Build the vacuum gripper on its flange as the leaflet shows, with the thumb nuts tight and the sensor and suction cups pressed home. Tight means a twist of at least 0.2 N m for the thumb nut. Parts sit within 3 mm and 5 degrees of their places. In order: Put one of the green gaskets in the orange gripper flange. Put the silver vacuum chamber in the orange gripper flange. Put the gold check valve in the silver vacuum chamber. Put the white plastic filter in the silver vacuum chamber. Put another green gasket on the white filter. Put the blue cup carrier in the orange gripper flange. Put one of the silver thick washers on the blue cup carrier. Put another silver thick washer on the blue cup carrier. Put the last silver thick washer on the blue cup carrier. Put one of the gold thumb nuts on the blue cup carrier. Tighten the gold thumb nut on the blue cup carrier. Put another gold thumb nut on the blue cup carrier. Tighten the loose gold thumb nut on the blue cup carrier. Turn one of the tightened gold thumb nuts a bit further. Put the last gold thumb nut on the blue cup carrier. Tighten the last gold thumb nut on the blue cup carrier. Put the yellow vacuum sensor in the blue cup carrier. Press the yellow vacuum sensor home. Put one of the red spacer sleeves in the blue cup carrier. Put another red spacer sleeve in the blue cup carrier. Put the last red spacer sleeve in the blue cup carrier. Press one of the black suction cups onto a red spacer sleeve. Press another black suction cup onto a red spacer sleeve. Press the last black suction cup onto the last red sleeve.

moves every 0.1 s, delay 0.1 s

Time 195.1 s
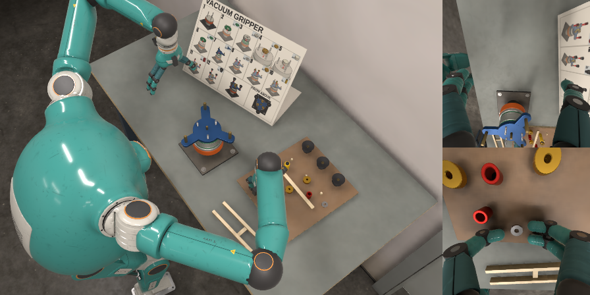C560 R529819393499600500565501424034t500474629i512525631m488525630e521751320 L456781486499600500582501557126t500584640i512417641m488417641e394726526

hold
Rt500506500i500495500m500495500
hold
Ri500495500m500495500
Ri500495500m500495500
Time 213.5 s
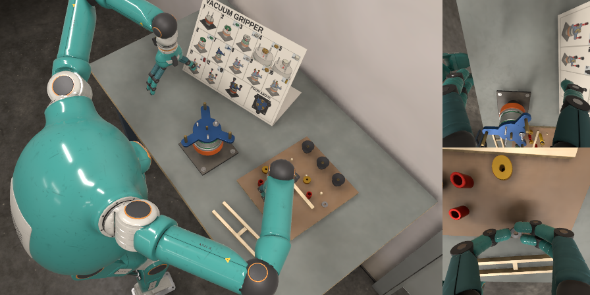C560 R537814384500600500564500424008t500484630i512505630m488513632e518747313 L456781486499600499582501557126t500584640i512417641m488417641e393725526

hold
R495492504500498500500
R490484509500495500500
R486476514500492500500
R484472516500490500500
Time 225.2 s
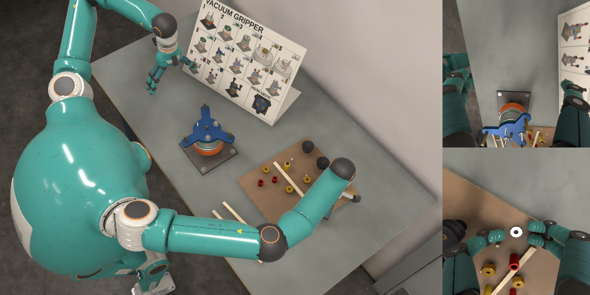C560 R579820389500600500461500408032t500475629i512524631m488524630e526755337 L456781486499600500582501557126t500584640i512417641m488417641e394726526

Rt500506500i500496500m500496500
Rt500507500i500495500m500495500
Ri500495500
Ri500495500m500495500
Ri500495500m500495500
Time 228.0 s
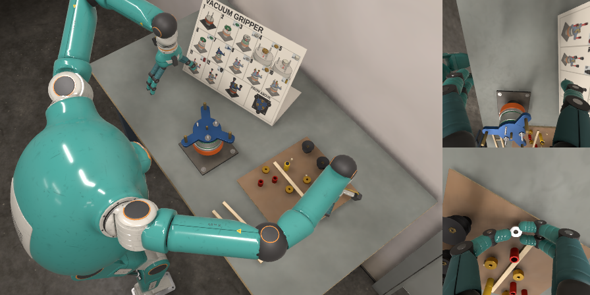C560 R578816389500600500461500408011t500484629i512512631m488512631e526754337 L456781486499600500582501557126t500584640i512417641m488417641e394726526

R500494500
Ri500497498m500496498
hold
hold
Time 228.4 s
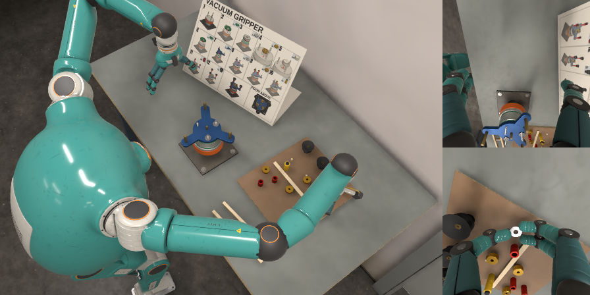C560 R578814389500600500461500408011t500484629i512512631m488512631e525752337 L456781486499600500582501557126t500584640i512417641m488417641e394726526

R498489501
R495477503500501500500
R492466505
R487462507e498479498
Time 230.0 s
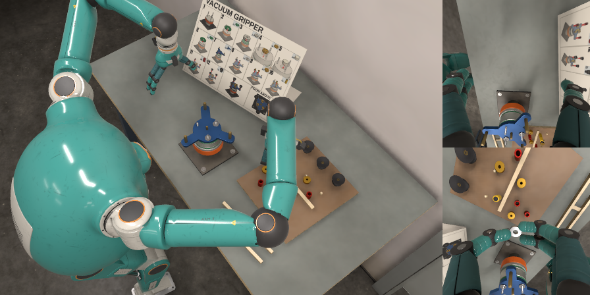C560 R533783414501600500459500409011t500484630i512511630m488512631e524737340 L456781486499600500582501557126t500584640i512417641m488417641e394727526

R462488522e498489521
R462488521
R463488522
R462492522500501500500
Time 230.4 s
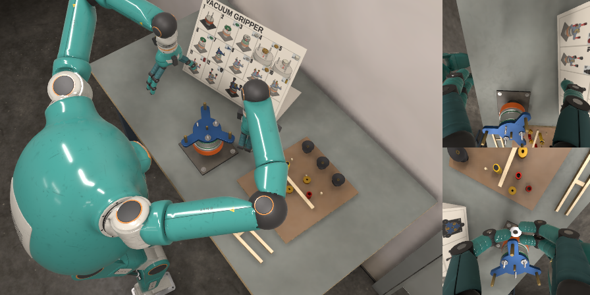C560 R517777424500600500458500409011t500484630i512511630m488512631e523733349 L456781486499600500582501557126t500584640i512417641m488417641e393726526

R461493523
R460497522
R459500522
R459502521
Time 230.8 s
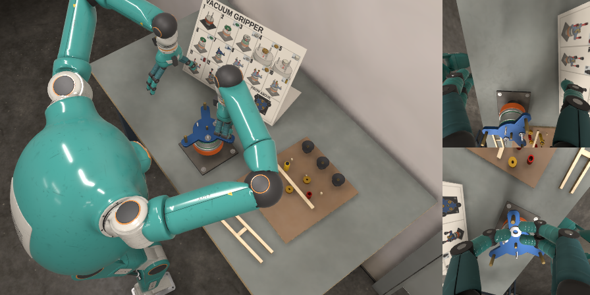C560 R500775434501600500457500410011t500484630i512511630m488512631e522730362 L456781486499600500582501557126t500584640i512417641m488417641e394726526

R459504521
R460505521
R467510518e490498527
R475517514500500501500 Le499502500
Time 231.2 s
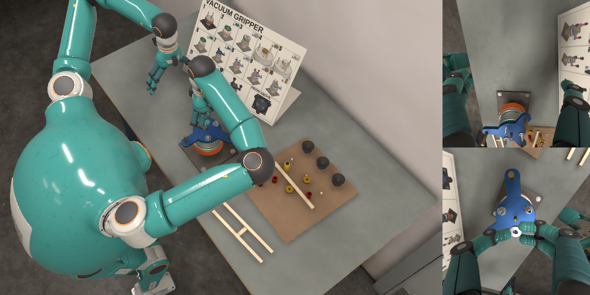C560 R483777443501600500457500410011t500484630i512511630m488512631e518729375 L456781486499600500582501557126t500584640i512417641m488417641e394726526

R487519507
R495514502
R500512499
hold
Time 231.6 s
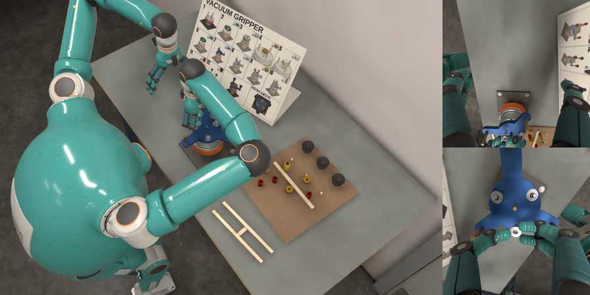C560 R478785446500600500457500410011t500484630i512511630m488512631e516731382 L456781486499600500582501557126t500584640i512417641m488417641e393726526

hold
hold
R500501499
hold
R500501499
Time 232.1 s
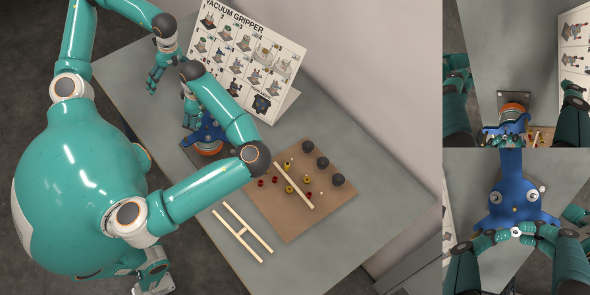C560 R478785445500600500457500410011t500484630i512511630m488512631e516731381 L456781486499600500582501557126t500584640i512417641m488417641e394726526

hold
hold
Rt500504498i500498499
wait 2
R500501500
R500502500t500503499i500499500m500498499
R500502500
R500502500
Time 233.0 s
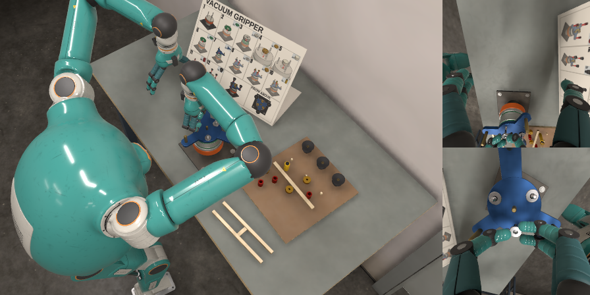C560 R478786445500600500457500410011t500484630i512511630m488512631e516732381 L456781486499600500582501557126t500584640i512417641m488417641e394726526

R500503500
R500504500
R500504500
R500504500
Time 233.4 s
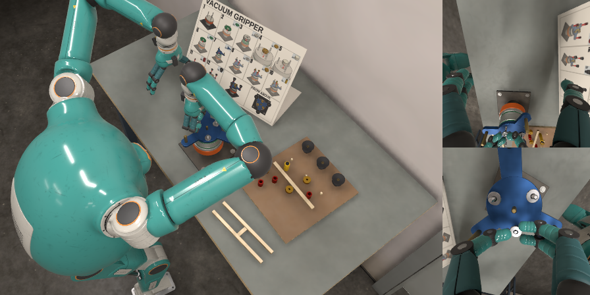C560 R478787445500600500457500410011t500484630i512511631m488512631e517732381 L456781486499600500582501557126t500584640i512417641m488417641e394726526

R500504500
R501504500
R501503500
hold
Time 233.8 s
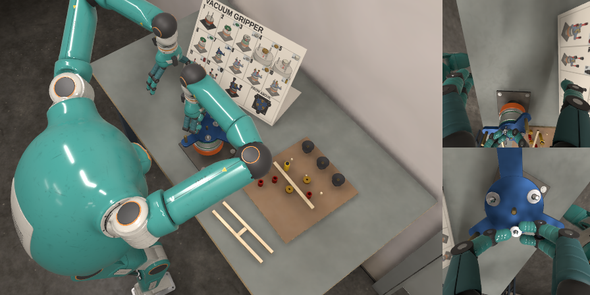C560 R478789445500600500457500410011t500484630i512512631m488512631e517733381 L456781486499600500582501557126t500584640i512417641m488417641e394726526

hold
hold
Rt500501499m500498499
Rt500499500i500501500m500499500
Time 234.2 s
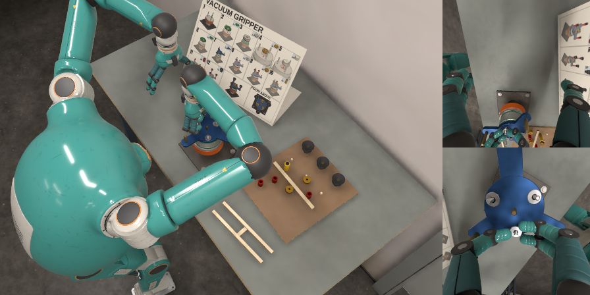C560 R478789445500600500457500410011t500484630i512511631m488512631e517733381 L456781486499600500582501557126t500584640i512417641m488417641e394726526

Rt500498500i500502500m500502500
Rt500497500i500503500m500503500
R500501500t500496500i500505500m500505500
Rt500495500i500508500m500507500
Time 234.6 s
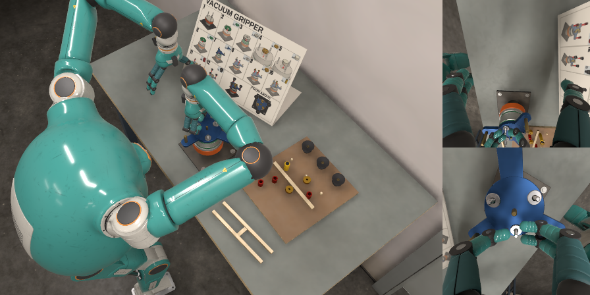C560 R478789445500600500457500410014t500483630i512513631m488514631e517733381 L456781486499600500582501557126t500584640i512417641m488417641e394726526

Rt500497500
hold
hold
hold
R500499500
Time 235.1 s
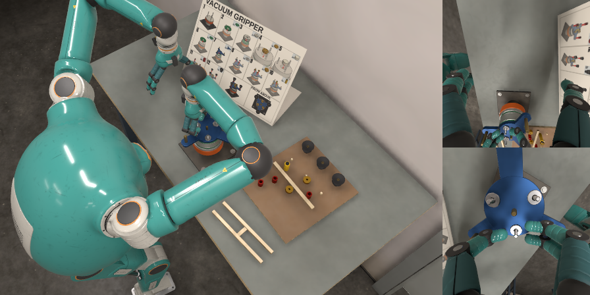C560 R478789445500600500457500410025t500478630i512520631m488520631e517734381 L456781486499600500582501557126t500584640i512417641m488417641e394726526

R500498500
hold
hold
hold
R500489500
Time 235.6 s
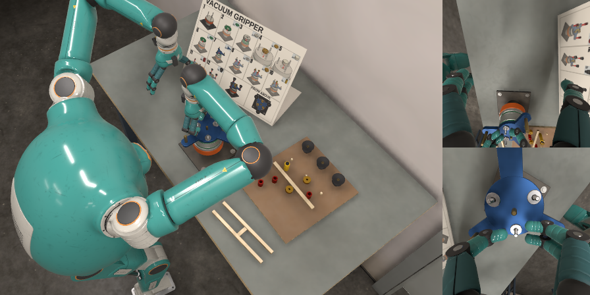C560 R478789445500600500457500410025t500478630i512521631m488521631e517733381 L456781486499600500582501557126t500584640i512417641m488417641e394726526

R501477499
R507468497500499500500
R514467493500497500500
R526478488500495500500
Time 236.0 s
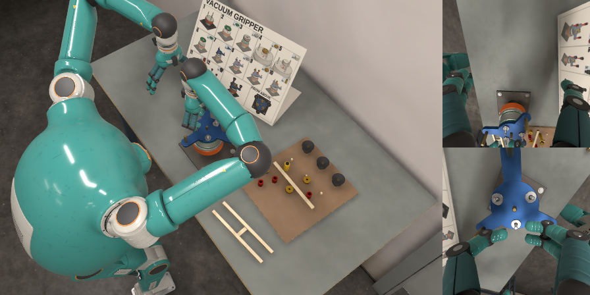C560 R479780445500600500458500409025t500478630i512521631m488521631e516729380 L456781486499600500582501557126t500584640i512417641m488417641e394726526

R536491483500492500500
R541499481500491500500
R541501481500491499500
R541502481500492499500
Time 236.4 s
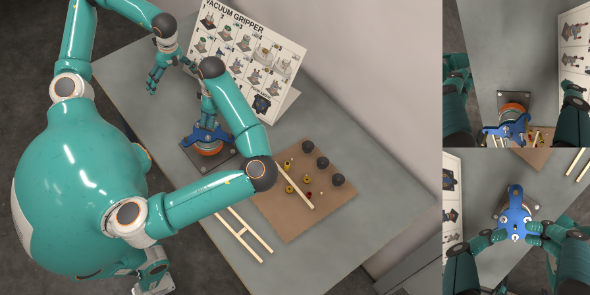C560 R493774438500600500467500405025t500478630i512521631m488521631e520729369 L456781486499600500582501557126t500584640i512417641m488417641e393726526

R540504480500492500500
R539509481500491500500
R538516483499491500500
R536521484499492499500
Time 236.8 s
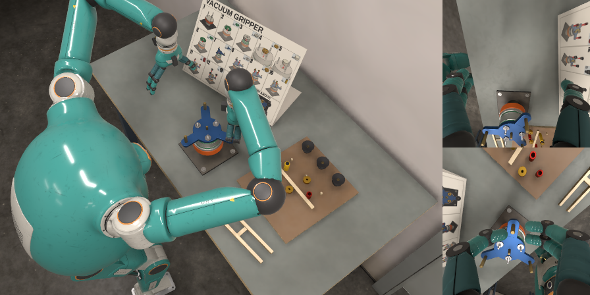C560 R510777430500600501480501402025t500478630i512521631m488521631e523734357 L456781486499600500582501557126t500584640i512417641m488417641e393726526

R534524485500493499500e504511480
R531523486500493500500 Le500500500
R528519487500494500500
R522513490501495499500
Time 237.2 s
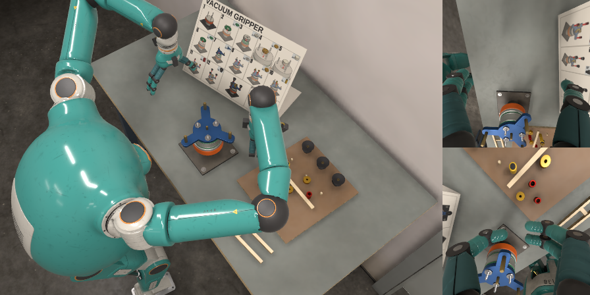C560 R525787423499600500491500400025t500478630i512521631m488521631e525739349 L456781486499600499582501557126t500584640i512417641m488417641e394727526

R514514493500496500500
R508506497
hold
hold
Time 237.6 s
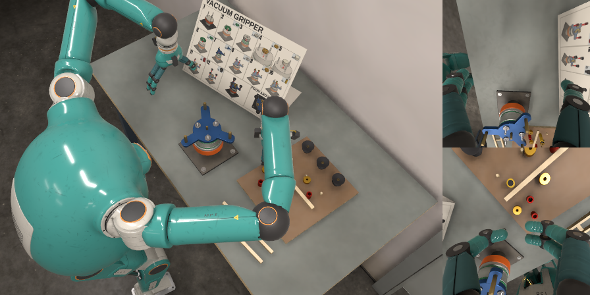C560 R532791420500600500497500400025t500478630i512521631m488521631e525741345 L456781486499600500582501557126t500584640i512417641m488417641e394726526

hold
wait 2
Rt500494506i500506506m500506506
Rt500479515i500522515m500522515
Rt500462517i500541516m500541516
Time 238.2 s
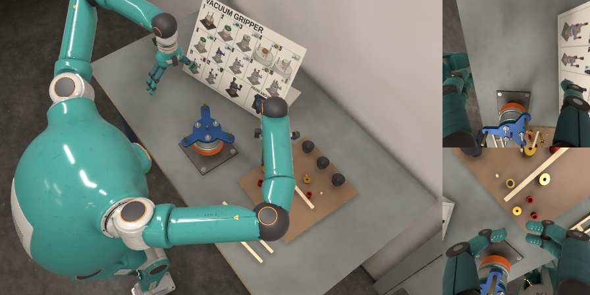C560 R532791420500600500497500400031t500475633i512524634m488524634e525741345 L456781486499600500582501557126t500584640i512417641m488417641e394726526

Rt500458510i500545509m500546509
Rt500469502
Rt500481498i500516498m500516498
Ri500506499
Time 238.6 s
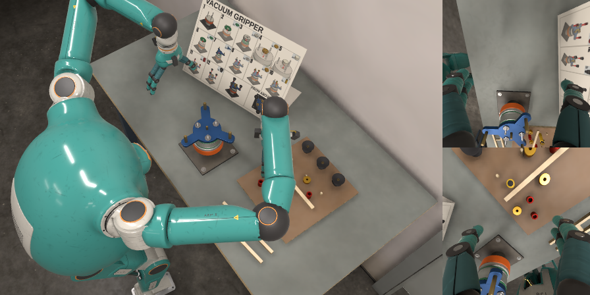C560 R532791420500600500497500400122t500431647i512570647m488571647e525741345 L456781486499600500582501557126t500584640i512417641m488417641e394726526

hold
Rt500504500i500496500m500496500
R501504499t500512500i500488500m500488500
R501509499t500512500
R501515499t500510499i500490499m500490499
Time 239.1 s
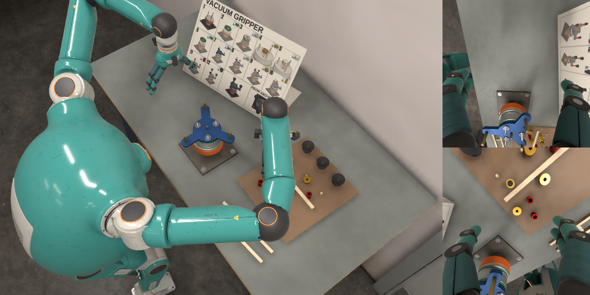C560 R532792419500600500497500400115t500433646i512566647m488565647e525741345 L456781486499600500582501557126t500584640i512417641m488417641e394726526

R501518499t500507499i500489499m500490499
R502518499t500506500i500489500m500489500
R502518499t500505500i500488500m500488500
R501518500t500506500i500487500m500487500
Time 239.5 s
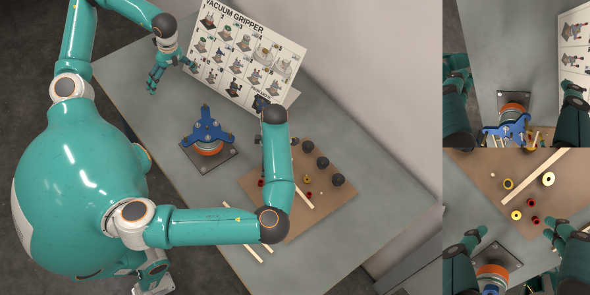C560 R533800419500600500497500400093t500442646i512553646m488553647e526745344 L456781486499600500582501557126t500584640i512417641m488417641e394726526

R501518500499500500500t500507500i500488500m500488500
R501517499t500508500i500488500m500488500
R501515500t500509500i500488500m500488500
R501511500t500509500i500488500m500488500
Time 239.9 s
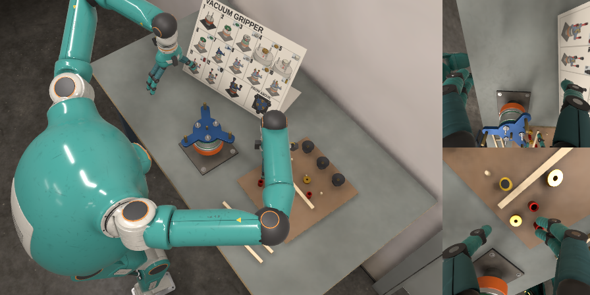C560 R533807419500600499497499400071t500450646i512539646m488538647e526748345 L456781486499600500582501557126t500584640i512417641m488417641e394726526

R500508500t500509500i500488500m500488500
R500504500t500509500i500495500m500495500
Rt500512500i500495500m500495500
Rt500512500
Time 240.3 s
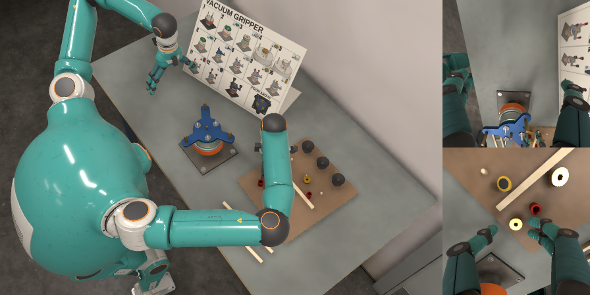C560 R533810419500600499497499400050t500460646i512528647m488527647e527750345 L456781486499600500582501557126t500584640i512417641m488417641e394726526

Rt500505500i500499500m500499500
Rt500507498i500493498m500493498
R500500500t500504500i500499500m500499500
R501504501501501500500t500508498i500495499m500495499
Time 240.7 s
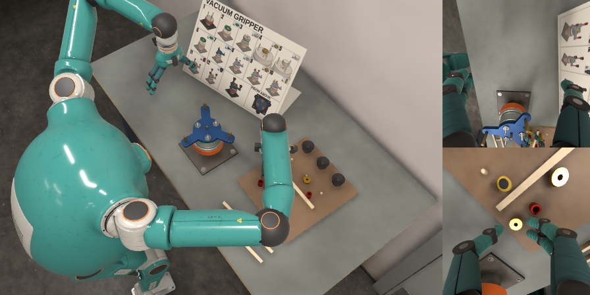C560 R533810419500600499497499400035t500471645i512523646m488523646e527750345 L456781486499600500582501557126t500584640i512417641m488417641e394726526

R501509501t500501501i500502501m500503501
R501510501t500500501i500502501
R500509500
R500507500
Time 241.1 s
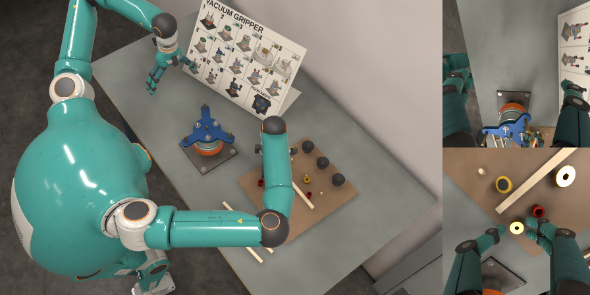C560 R534813419500600500496500400033t500474646i512524647m488524646e527752345 L456781486499600500582501557126t500584640i512417641m488417641e394726526

R500505500
R500503500
hold
hold
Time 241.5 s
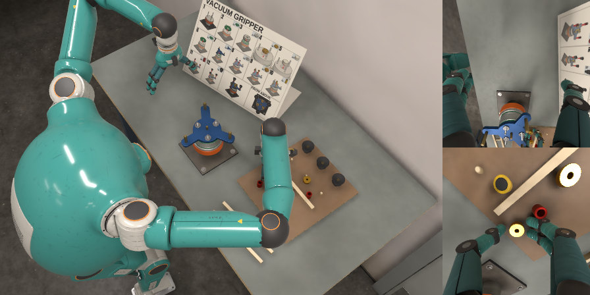C560 R534815419500600500496500400034t500474646i512525647m488525647e527753345 L456781486499600500582501557126t500584640i512417641m488417641e394726526

hold
Rt500506500i500495500m500495500
hold
Rt500506500i500494500m500495500
Rt500506500i500494500m500495500
Rt500506500i500494500m500495500
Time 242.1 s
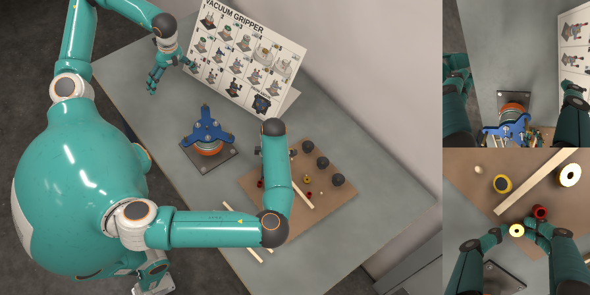C560 R534815419500600500496500400024t500479646i512520647m488521647e527753345 L456781486499600500582501557126t500584640i512417641m488417641e394726526

Rt500503500i500494500m500495500
Rt500503499i500499500m500499500
Rt500507497i500496498m500495498
Rt500513495i500492497m500492497
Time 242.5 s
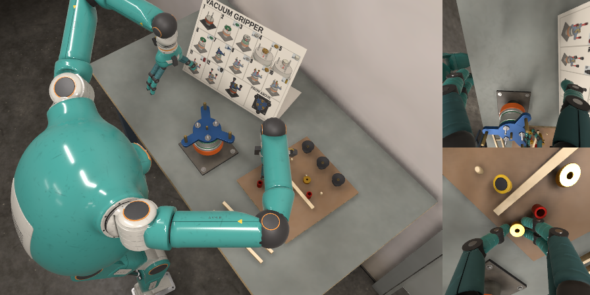C560 R534815419500600500496500400019t500481646i512517647m488519647e527753345 L456781486499600500582501557126t500584640i512417641m488417641e394726526

Rt500515494i500490496m500489496
hold
Ri500489496m500488496
hold
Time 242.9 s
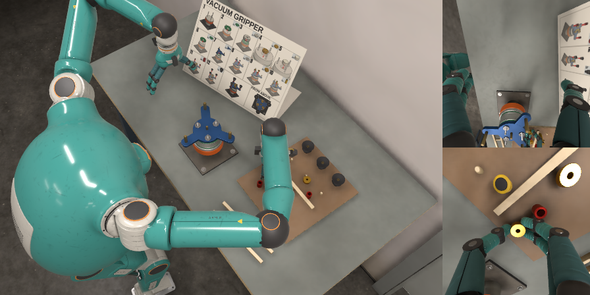C560 R534815419500600500496500400017t500483646i512516647m488518647e527753345 L456781486499600500582501557126t500584640i512417641m488417641e394726526

Ri500490496
hold
hold
R500496500
R500492500
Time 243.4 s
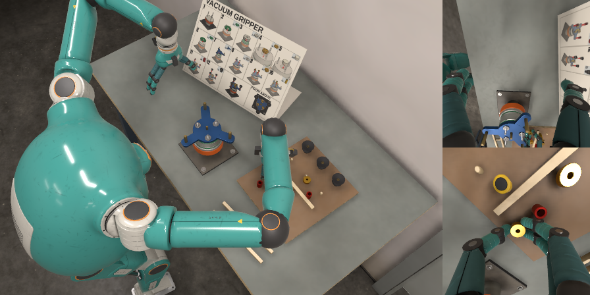C560 R534815419500600500496500400016t500483646i512515646m488518647e527753345 L456781486499600500582501557126t500584640i512417641m488417641e394726526

R501489500t500509497i500493498m500491497
R501489500
R500488500
R500489500t500510496
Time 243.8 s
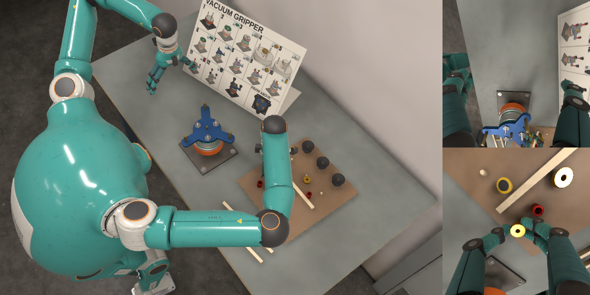C560 R534811419500600500496500400017t500483646i512516647m488518647e527751344 L456781486499600500582501557126t500584640i512417641m488417641e394726526

R500493500
hold
hold
hold
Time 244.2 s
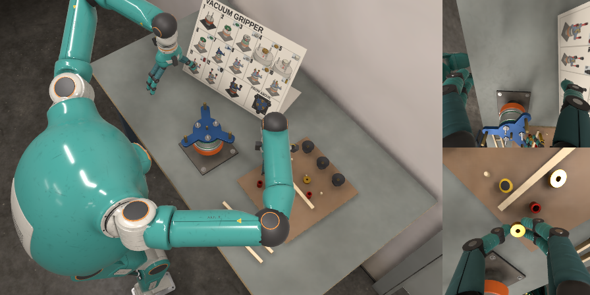C560 R534808419500600500496500400017t500483646i512516647m488518647e526750344 L456781486499600500582501557126t500584640i512417641m488417641e394726526

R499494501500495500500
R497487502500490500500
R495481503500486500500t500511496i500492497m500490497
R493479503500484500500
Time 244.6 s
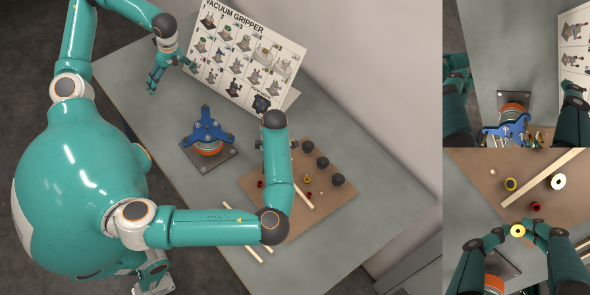C560 R533806420500600500503500400017t500483646i512516647m488518647e526749345 L456781486499600500582501557126t500584640i512417641m488417641e394726526

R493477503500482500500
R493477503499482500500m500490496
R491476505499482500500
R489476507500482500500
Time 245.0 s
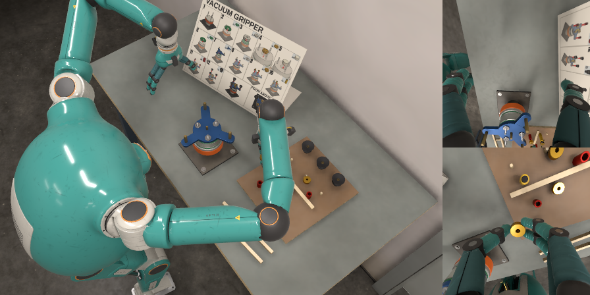C560 R530795421500600500532500405017t500483646i512516647m488518647e526745346 L456781486499600500582501557126t500584640i512417641m488417641e394726526

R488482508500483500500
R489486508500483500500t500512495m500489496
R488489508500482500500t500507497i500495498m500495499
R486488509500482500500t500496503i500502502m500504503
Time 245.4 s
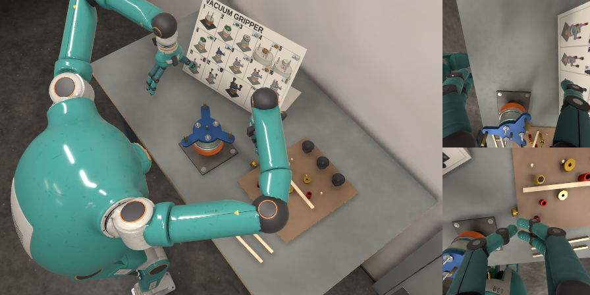C560 R525787424500600500555500417000t500494641i512508644m488509643e526742350 L456781486499600500582501557126t500584640i512417641m488417641e394726526

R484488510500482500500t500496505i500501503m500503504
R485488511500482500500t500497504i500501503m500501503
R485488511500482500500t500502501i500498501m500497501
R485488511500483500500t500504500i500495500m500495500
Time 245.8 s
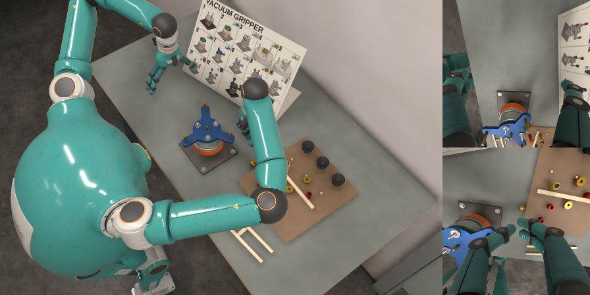C560 R519782429501600500576500435002t500491645i512509647m488511647e525740355 L456781486499600500582501557126t500584640i512417641m488417641e394726526

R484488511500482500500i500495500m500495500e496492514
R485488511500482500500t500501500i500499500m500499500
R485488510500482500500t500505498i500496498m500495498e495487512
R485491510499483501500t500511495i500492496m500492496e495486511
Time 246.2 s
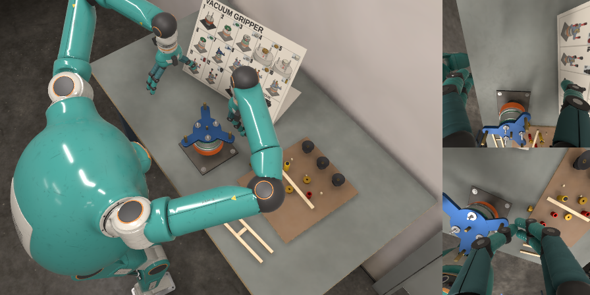C560 R513777433501600500589499454000t500494645i512506647m488507647e523736361 L456781486499600500582501557126t500584640i512417641m488417641e393725526

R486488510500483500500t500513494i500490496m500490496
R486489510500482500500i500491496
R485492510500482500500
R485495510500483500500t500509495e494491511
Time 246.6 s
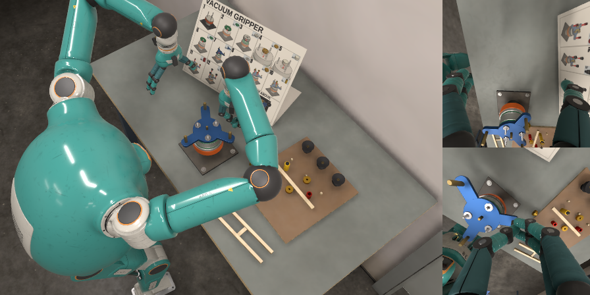C560 R506772438501600500599499483000t500498644i512504646m488504646e522732366 L456781486499600500582501557126t500584640i512417641m488417641e394726526

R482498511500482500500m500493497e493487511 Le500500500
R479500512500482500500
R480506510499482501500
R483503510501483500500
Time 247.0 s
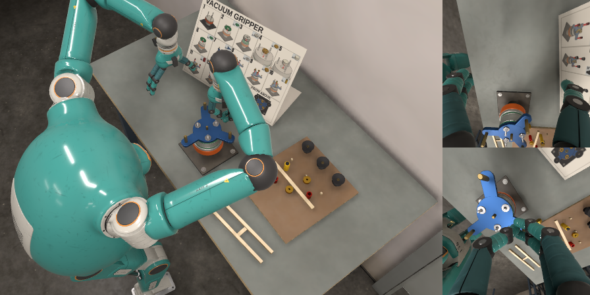C560 R498772442501600499600500509000t500498644i512504646m488504646e519729372 L456781486499600500582501557126t500584640i512417641m488417641e394727526

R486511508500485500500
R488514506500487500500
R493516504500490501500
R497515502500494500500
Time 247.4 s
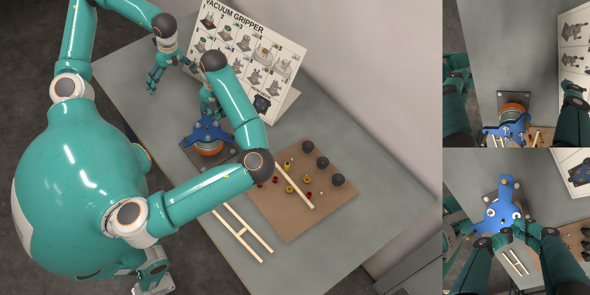C560 R492776445501600499596499529000t500498644i512504646m488504646e518731377 L456781486499600500582501557126t500584640i512417641m488417641e394726526

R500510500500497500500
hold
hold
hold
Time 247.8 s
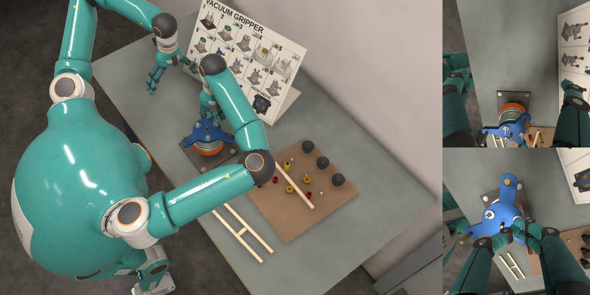C560 R492780446500600500594500535000t500498644i512504646m488504646e519734378 L456781486499600500582501557126t500584640i512417641m488417641e394726526

hold
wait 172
R503493498500505500500
R507486496500510500500t500502497i500498498m500499498e499489493
R512484493501514500500t500489500i500510500m500510500
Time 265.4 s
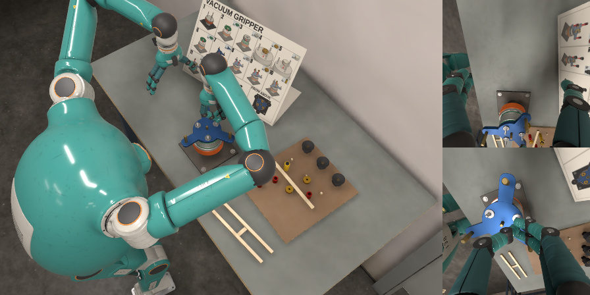C560 R493778445500600500595500530000t500498644i512504646m488504646e519733377 L456781486499600500582501557126t500584640i512417641m488417641e394726526

R517488490501517500500t500481501i500517501m500517501
R518495489500519501500t500481502i500517501m500516501
R517498490500519500500m500511501
R517500490499519500500
